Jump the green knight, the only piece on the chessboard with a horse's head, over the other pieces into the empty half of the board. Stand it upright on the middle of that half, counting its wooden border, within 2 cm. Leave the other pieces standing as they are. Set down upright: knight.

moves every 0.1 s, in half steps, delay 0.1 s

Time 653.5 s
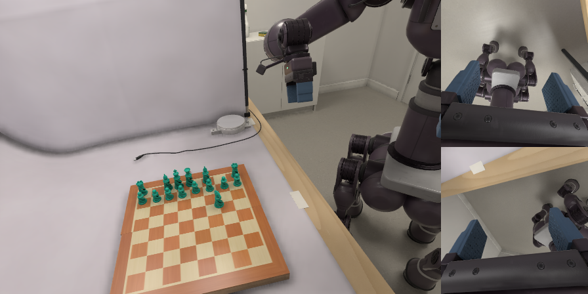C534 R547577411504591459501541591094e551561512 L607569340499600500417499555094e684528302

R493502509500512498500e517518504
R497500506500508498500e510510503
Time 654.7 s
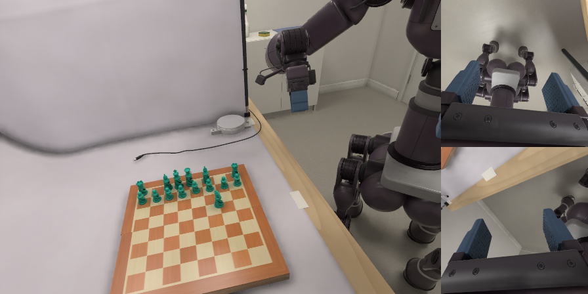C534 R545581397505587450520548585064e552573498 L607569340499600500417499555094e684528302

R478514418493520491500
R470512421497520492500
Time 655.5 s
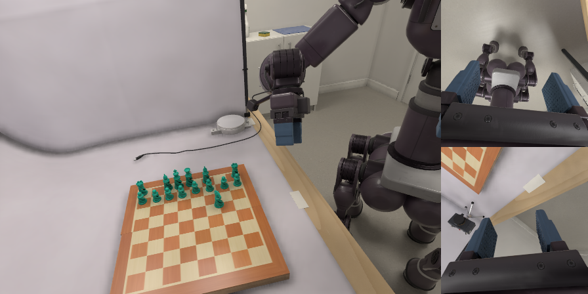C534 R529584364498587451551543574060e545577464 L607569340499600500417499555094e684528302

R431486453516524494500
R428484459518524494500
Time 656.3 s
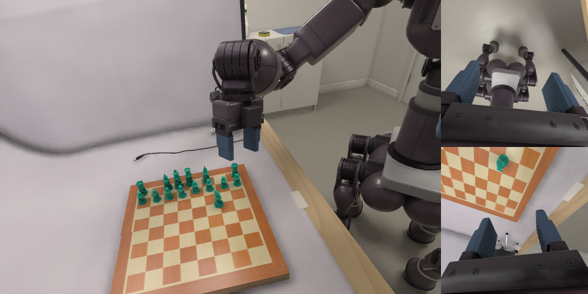C534 R498575351495598483578514561060e533556432 L607569340499600500417499555094e684528302

R444468508523516492500
R461474508518512494500
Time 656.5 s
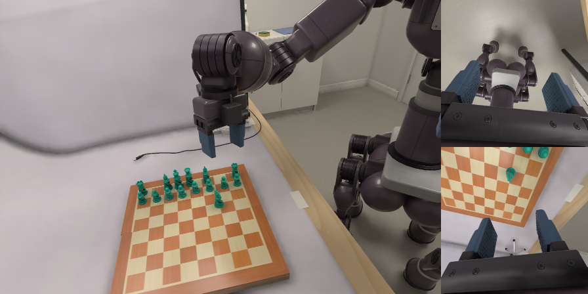C534 R490571352498600493583505556060e531548427 L607569340499600500417499555094e684528302

R481486506510506497500
R494494501504502500500
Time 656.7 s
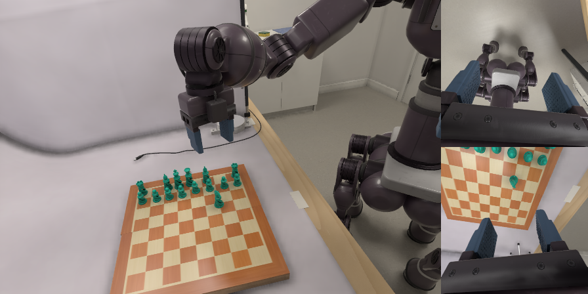C534 R487569352500600499585500553060e530545424 L607569340499600500417499555094e684528302

hold
R500500500
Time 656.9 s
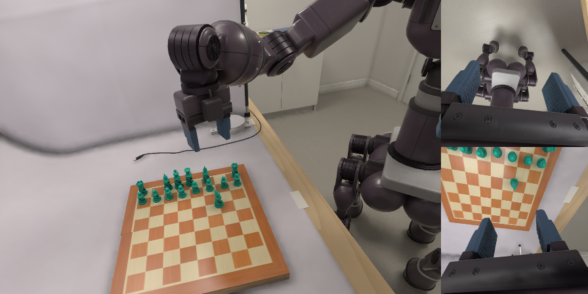C534 R487569352500600500585500553060e530545424 L607569340499600500417499555094e684528302

hold
Re491486511
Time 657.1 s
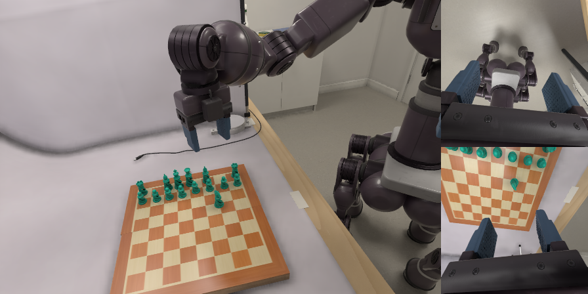C534 R487569352500600500585500553060e530545424 L607569340499600500417499555094e684528302

R500500498e482472518
Re480466520
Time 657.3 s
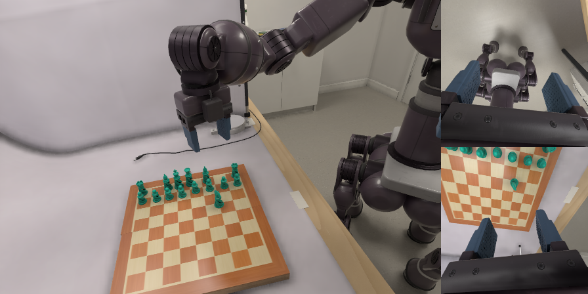C534 R487569352500600500585500553060e528542426 L607569340499600500417499555094e684528302

R500500500e482468518
Re482466518
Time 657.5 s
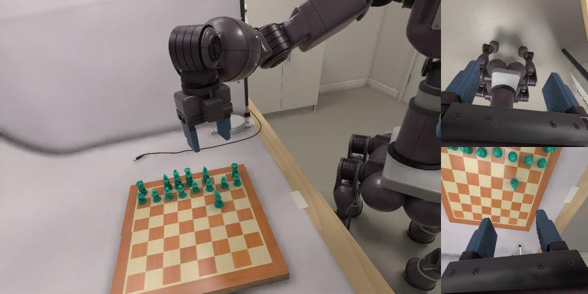C534 R487569352500600500585500553060e526539428 L607569340499600500417499555094e684528302

Re483464516
Re485464514
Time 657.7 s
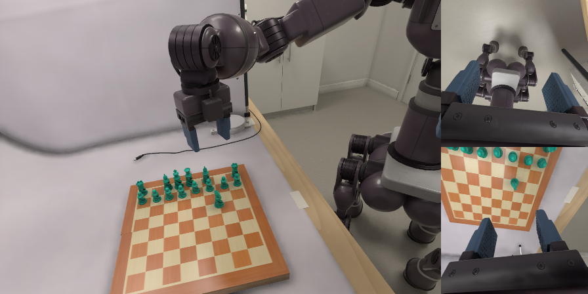C534 R487569353500600500585500553060e525535430 L607569340499600500417499555094e684528302

R500498498e485464512
Re487464511
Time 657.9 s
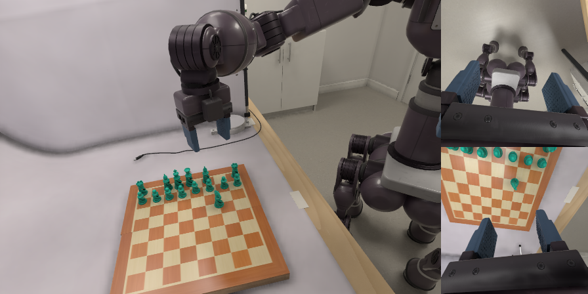C534 R487569352500600500585500553060e523531431 L607569340499600500417499555094e684528302

Re489462509
Re491460507
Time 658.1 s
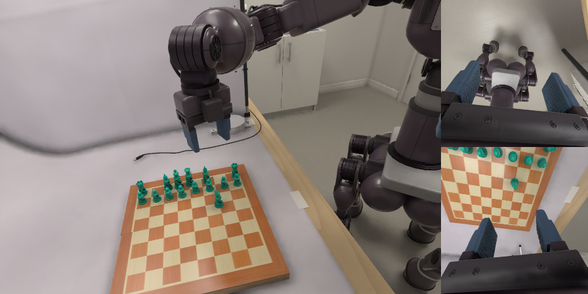C534 R486569352500600500585500553060e522527432 L607569340499600500417499555094e684528302

Re492462505
hold
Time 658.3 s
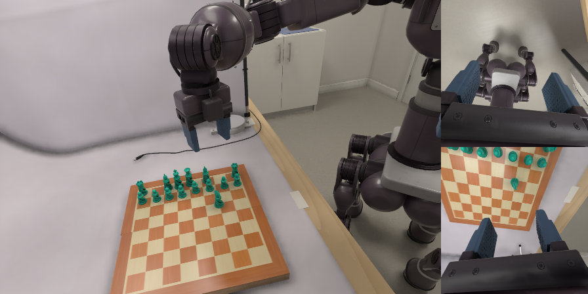C534 R486569353500600500585500553060e521523432 L607569340499600500417499555094e684528302

hold
hold
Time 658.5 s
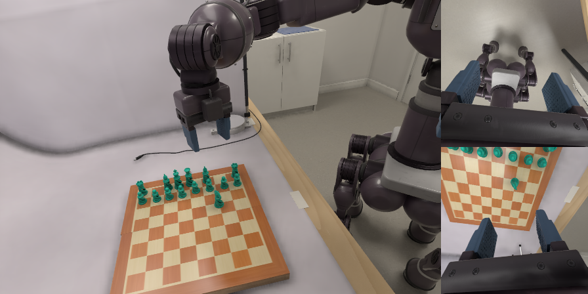C534 R486569352500600500585500553060e521522432 L607569340499600500417499555094e684528302

hold
R500504500 L500502500
R500520500e496522500 L500516500e497512494
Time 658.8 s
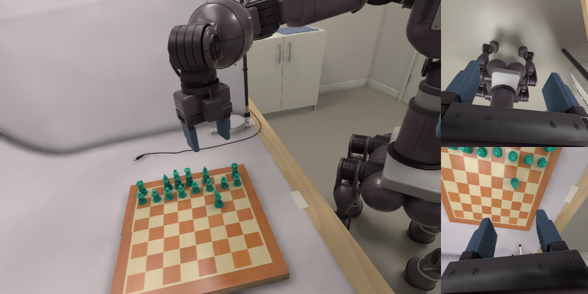C534 R486569352500600500585500553060e521522432 L607569340499600500417499555094e684528302

R500540500502500500500e490554499 L500534500502500498500e490530485
R500558498504500498500e484580500 L500550498504500498500e487550475
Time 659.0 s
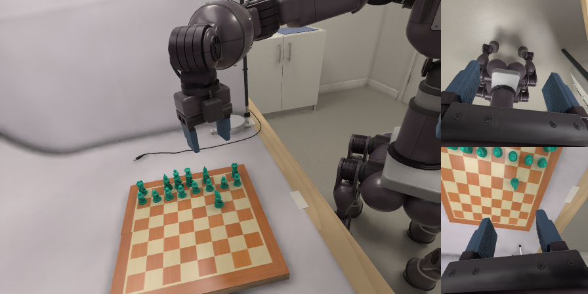C534 R487571353500600500585500553060e520528432 L607571341499600500417499555094e684531301

R498564496e482588502 L498558496e485560471
R498558500e482584504 L500556500502500500500e483562474
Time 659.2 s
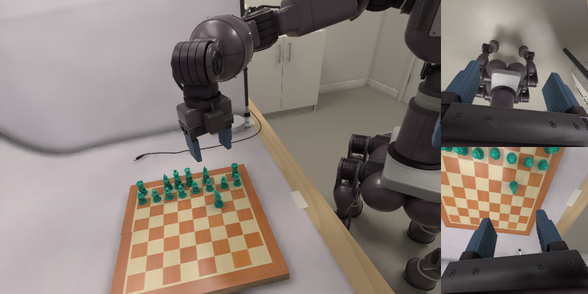C534 R487579352501600502585498553060e518537432 L607578340500600502417499555094e682538298

R500546502500500500500e482572504 L500546502e483558476
R500540500e482564504 L500540500e481556476
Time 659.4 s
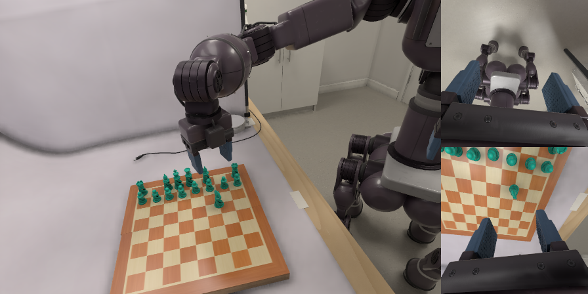C534 R486585352501600502585498553060e516545433 L607584340500600502417499555094e680544295

R500542500e482566502 L500542500e481558474
R500540500e480564504 L500540500e479560474
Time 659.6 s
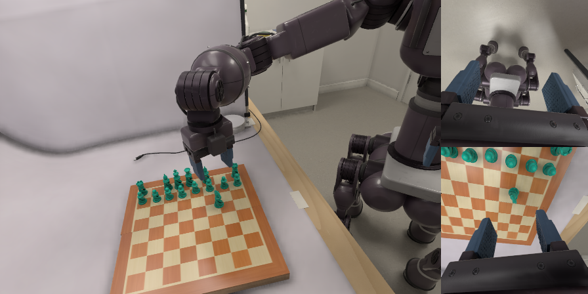C534 R487589352502600502585498553060e514552433 L607588340500600502417499555094e679551292

R500536500e480562504 L500534500e477560474
R500532500e482564502 L500534500498500500500e477560474
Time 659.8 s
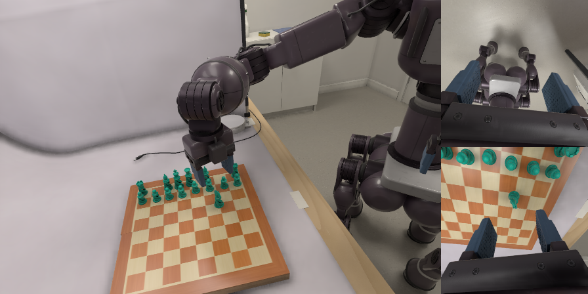C534 R487594352502600502585498553060e512559434 L607592340500600502417499555094e676557290

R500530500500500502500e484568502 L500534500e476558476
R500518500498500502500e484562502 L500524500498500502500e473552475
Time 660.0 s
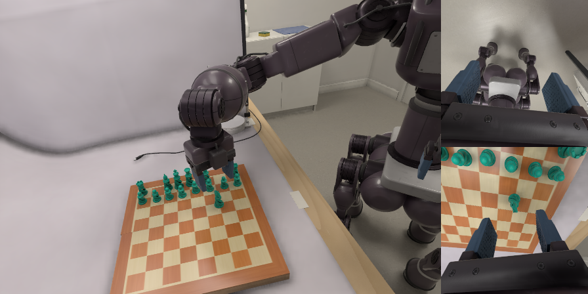C534 R487597352501600502585498553060e511566434 L607596340500600502417499555094e674564287

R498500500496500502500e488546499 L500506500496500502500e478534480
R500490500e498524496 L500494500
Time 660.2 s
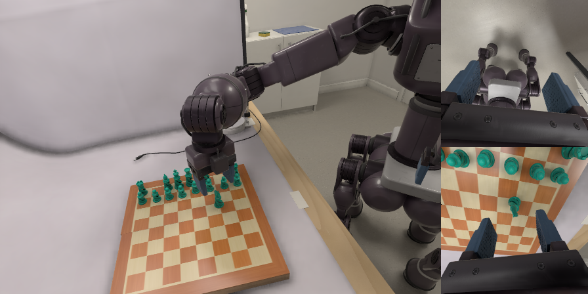C534 R487599352500600501585499553060e509572434 L607599340499600501417499555094e671568285

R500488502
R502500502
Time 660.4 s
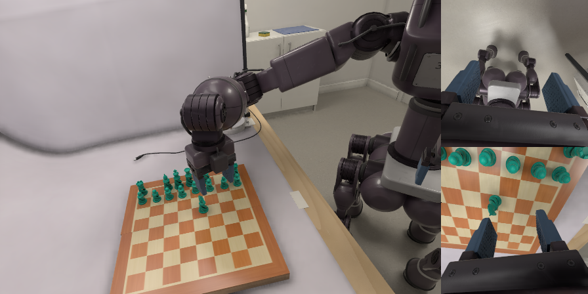C534 R486597352500600499585501553060e509572434 L607597340499600500417499555094e671567284

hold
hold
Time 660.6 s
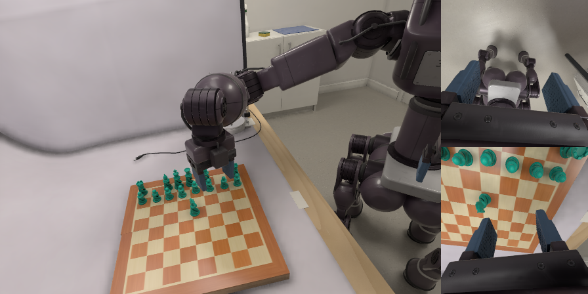C534 R486597353500600500585500553060e509572434 L607597340499600500417499555094e671567285

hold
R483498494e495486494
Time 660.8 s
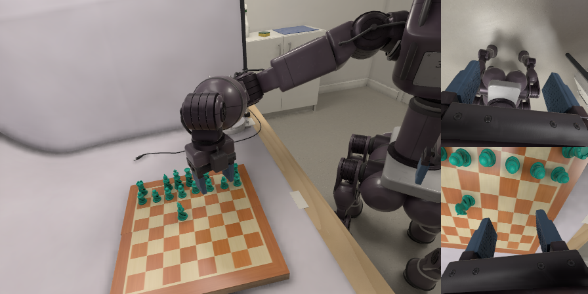C534 R486597352500600500585500553060e509572434 L607598340499600500417499555094e671567285

R462504486e492474483
R443506478e495474468
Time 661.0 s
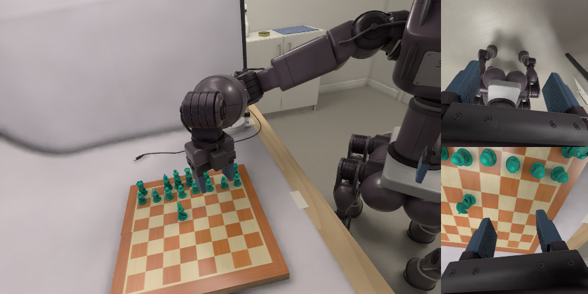C534 R484597351500600500585500553060e509570432 L607597340499600500417499555094e671568285

R433502475
R431502473
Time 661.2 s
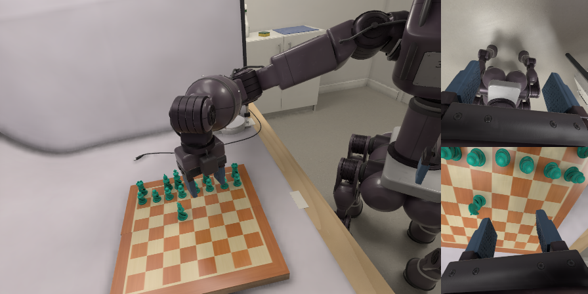C534 R478598349500600500585500553060e508567427 L607597340499600500417499555094e671567285

R435506474
R448506479
